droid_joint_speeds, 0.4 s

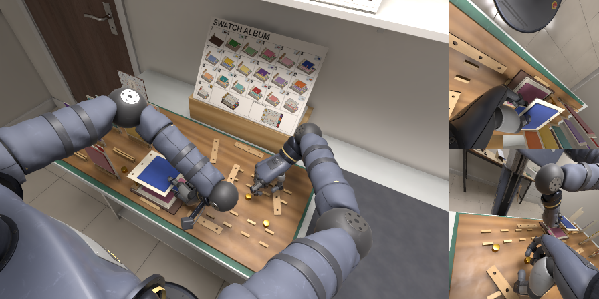R joints 71 26 -82 55 112 -99 -106, 525 -177 65, -13 -7 -99, -73 68 5, 17, tips 17 25 107, 17 70 108, 7 43 74, -10 40 67, -21 39 59. L joints 82 -6 -117 89 78 -115 -2, 397 85 101, 19 98 -4, -2 5 100, 1, tips 16 -40 124, 24 -56 125, 7 -56 125, -10 -43 56, -22 -42 52. Torso joints 707. Base. Camera 92 -241 748, 58 29 -76, 48 -87 3

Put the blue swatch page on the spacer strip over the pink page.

[0.00, 0.00, 0.00, 0.00, 0.00, 0.00, 0.00, 0.82, 0.000, 0.000, 0.000, 0.000, 0.000, 0.000, 0.000, 0.000, 0.000, 0.000, 0.000, 0.000, 0.000, 0.000, 0.000, -0.10, 0.02, 0.05, -0.08, -0.06, -0.03, -0.09, 1.00, 0.000, 0.000, 0.000, 0.000, 0.000, 0.000, 0.000, 0.000, 0.000, 0.000, 0.000, 0.000, 0.000, 0.000, 0.000, 0.001, 0.000, 0.000, 0.000]
